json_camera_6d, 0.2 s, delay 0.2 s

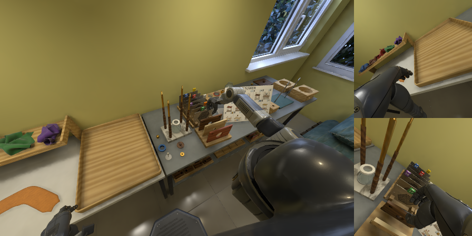R 237 -50 821, -1 70 71, -40 -66 64, 31, tips 15 25 124, 21 70 125, 4 71 125, -13 71 122, -27 72 109. L -383 404 457, -9 62 78, 67 62 -42, 96, tips 15 12 123, 21 -106 124, 4 -106 125, -13 -107 122, -28 -104 102. Base. Head -26 46. Camera 784, 0 -70 -72
{"right": {"position": [0.237, -0.050, 0.821], "rotation": [-0.918, 0.278, -0.281, -0.395, -0.657, 0.642], "gripper": 0.031, "thumb": [0.015, 0.025, 0.124], "index": [0.021, 0.070, 0.125], "middle": [0.004, 0.071, 0.125], "ring": [-0.013, 0.071, 0.122], "little": [-0.027, 0.072, 0.109]}, "left": {"position": [-0.383, 0.404, 0.457], "rotation": [0.739, -0.485, 0.468, 0.668, 0.616, -0.417], "gripper": 0.096, "thumb": [0.015, 0.012, 0.123], "index": [0.021, -0.106, 0.124], "middle": [0.004, -0.106, 0.125], "ring": [-0.013, -0.107, 0.122], "little": [-0.028, -0.104, 0.102]}, "base": [0.000, 0.000, 0.000], "head": [-0.450, 0.798]}

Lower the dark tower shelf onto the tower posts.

{"right": {"position": [0.249, -0.030, 0.862], "rotation": [-0.926, 0.269, -0.267, -0.379, -0.667, 0.642], "gripper": 0.025, "thumb": [0.015, 0.029, 0.123], "index": [0.021, 0.067, 0.125], "middle": [0.004, 0.068, 0.125], "ring": [-0.013, 0.068, 0.122], "little": [-0.027, 0.070, 0.109]}, "left": {"position": [-0.383, 0.404, 0.457], "rotation": [0.739, -0.485, 0.467, 0.668, 0.616, -0.418], "gripper": 0.096, "thumb": [0.015, 0.012, 0.123], "index": [0.021, -0.106, 0.124], "middle": [0.004, -0.106, 0.125], "ring": [-0.013, -0.107, 0.122], "little": [-0.028, -0.104, 0.102]}, "base": [0.000, 0.000, 0.000], "head": [-0.449, 0.798]}
